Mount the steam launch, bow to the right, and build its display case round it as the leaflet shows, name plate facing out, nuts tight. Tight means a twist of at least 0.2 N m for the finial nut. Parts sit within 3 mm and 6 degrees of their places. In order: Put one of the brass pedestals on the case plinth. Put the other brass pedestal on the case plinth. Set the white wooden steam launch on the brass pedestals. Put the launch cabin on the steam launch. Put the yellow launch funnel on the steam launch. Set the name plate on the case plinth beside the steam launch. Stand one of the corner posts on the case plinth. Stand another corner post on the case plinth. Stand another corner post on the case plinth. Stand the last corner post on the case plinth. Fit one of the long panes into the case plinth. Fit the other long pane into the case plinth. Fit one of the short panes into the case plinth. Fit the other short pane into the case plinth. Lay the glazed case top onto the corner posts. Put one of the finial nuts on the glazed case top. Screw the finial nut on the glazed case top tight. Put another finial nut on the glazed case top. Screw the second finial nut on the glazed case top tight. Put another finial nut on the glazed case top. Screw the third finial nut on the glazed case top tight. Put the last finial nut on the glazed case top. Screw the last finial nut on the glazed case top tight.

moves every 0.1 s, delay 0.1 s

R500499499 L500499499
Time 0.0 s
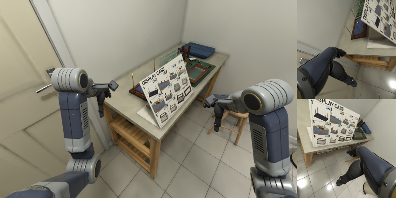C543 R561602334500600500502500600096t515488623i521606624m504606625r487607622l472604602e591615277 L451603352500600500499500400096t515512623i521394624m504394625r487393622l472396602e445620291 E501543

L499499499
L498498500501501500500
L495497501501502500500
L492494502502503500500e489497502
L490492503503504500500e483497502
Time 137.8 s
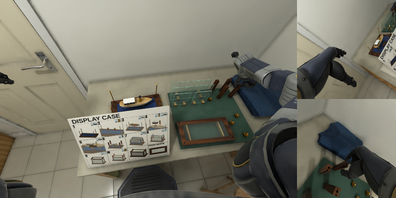C556 R637656378500600501599500512020t515522624i516571625m506544575r490540566l479539559e604571302 L386580303508598520464521409096t515512623i521394624m504394625r487393622l472396602e380591219 E491556

hold
Rt500505500i500496500
hold
Rt500505500i500496500
Rt500504500i500496500
Rt500504500i500496500
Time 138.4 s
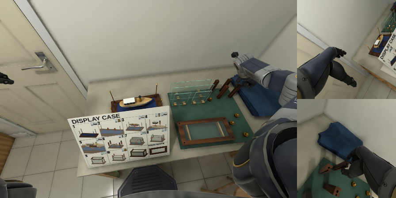C556 R637656378500600501599500512014t515527624i516568625m506544575r490540566l479539559e604571302 L386580304508598520464521409096t515512623i521394624m504394625r487393622l472396602e380591219 E491556

Rt500504500i500496500
Rt500504500i500495500
Rt500504500i500495500
Rt499500500i500499500
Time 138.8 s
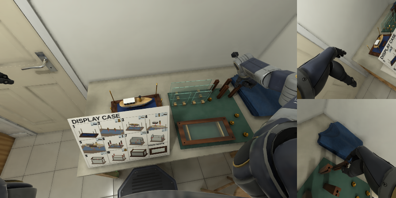C556 R637656378500600501599500512007t515531624i516563626m506544575r490540566l479539559e604571302 L386580304508598520464521409096t515512623i521394624m504394625r487393622l472396602e380591219 E491556

Rt500504499i500496499m500500499
Rt501509497i501492497m500500497r500500497l500500497
hold
Rt501509497i501491497m500500497r500500497
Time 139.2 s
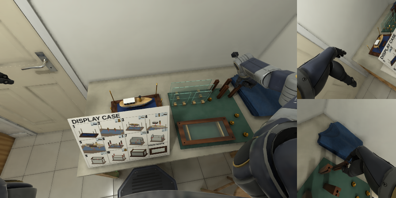C556 R637656378500600501599500512005t515532624i515561625m506544574r490540565l479540559e604571302 L386580304508598520464521409096t515512623i521394624m504394625r487393622l472396602e380591219 E491556

R500498499t501509498m500500497r500500497l501501498
R500494499m500500497l501501498
R500490498m500500497r500500497l500501498
R500486498
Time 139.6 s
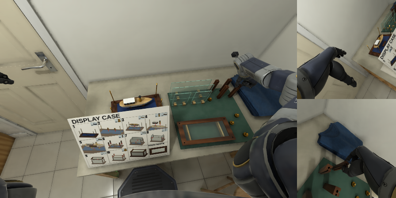C556 R637655378500600501599500512005t515533624i515561625m506544570r490540561l479540555e605570302 L386580303508598520464521409096t515512623i521394624m504394625r487393622l472396602e380591219 E491556

R500483499m500500497r500501497l500500498e502487501
R500484499e502488500
R500488499m500500497r500501498l500501498
R500493499
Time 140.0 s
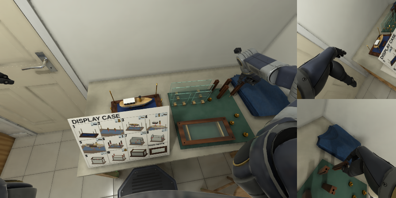C556 R637648378500600501599500512005t515533624i515561625m506544566r490541558l478541553e606566301 L386580304508598520464521409096t515512623i521394624m504394625r487393622l472396602e380591219 E491556

Rm500500497r500501499l500501499
hold
R500499499
Rm500501499r499501499l500500499
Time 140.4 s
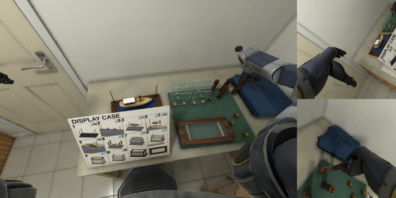C556 R637647378500600501599500512005t515533624i515561625m506544564r490542557l478542552e607565301 L386579304508598520464521409096t515512623i521394624m504394625r487393622l472396602e380590219 E491556

R500496498
R500490498
R498480496500497500500
R495468493500493500500
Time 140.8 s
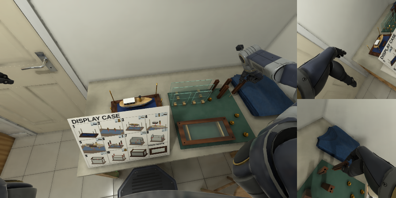C556 R637644377500600501599500513005t515533624i515561625m507545562r489542556l478542551e607564300 L386579303508598520464521409096t515512623i521394624m504394625r487393622l472396602e380590219 E491556

R489460489500488500500e515469479
R481454485500482500500e516463472
R472455483499477500500e514463468
R464459484499473500500e510466468
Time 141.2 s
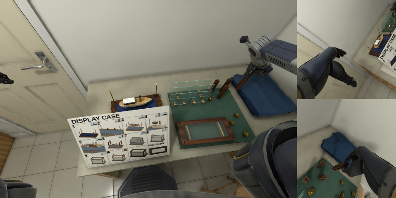C556 R632628373500600501595500531005t515533624i515561625m507545562r489542556l478542551e614550290 L386579303508598520464521409096t515512623i521394624m504394625r487393622l472396602e380590219 E491556

R457466485499472500500e509480470
R452472486500472500500e509493472
R449477486500471499500e509504476
R447482487500471499500
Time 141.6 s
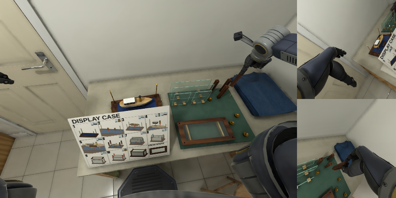C556 R611611366502600500571499571005t515533624i515561625m507545562r489542556l478542551e619540277 L386580304508598520464521409096t515512623i521394624m504394625r487393622l472396602e380591219 E491556

R445486487500472500500
R444488488500472500500e500496495
R443491488500472500500e500500499
R443493488500471500500e501513504
